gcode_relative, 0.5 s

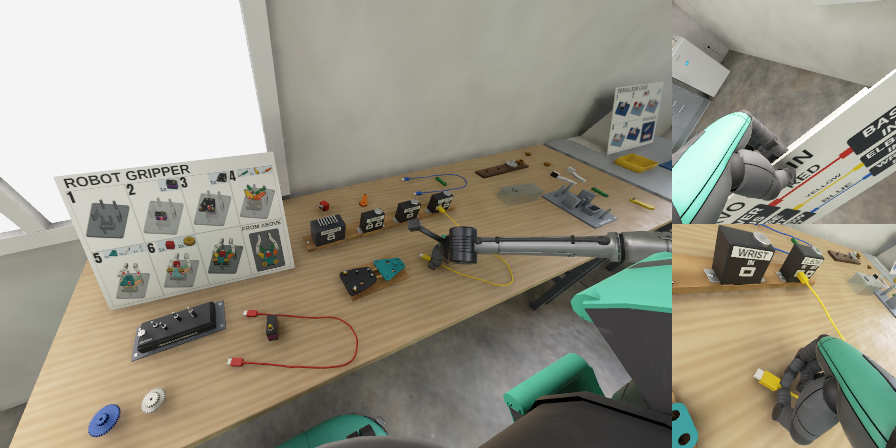R 381 -456 -5, 7 5 -100, 55 -83 0, 0, tips 17 38 106, 19 51 108, 6 44 68, -10 40 60, -21 40 55. L 104 623 380, -7 -14 -99, -45 -88 15, 0, tips 14 -38 124, 19 -51 125, 3 -52 124, -13 -50 122, -27 -54 109. Base. Camera 111 -32 534, 66 -29 -69, -38 -93 3

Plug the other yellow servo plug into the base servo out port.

T1 G91 G1 X4.0 Y9.6 Z33.5 A0.2 B-0.6 C-4.6 S0.0
T1 M100 (middle) 0.1 0.6 -3.6
T1 M100 (ring) -0.4 1.2 -2.2
T1 M100 (little) -0.6 0.8 -2.7
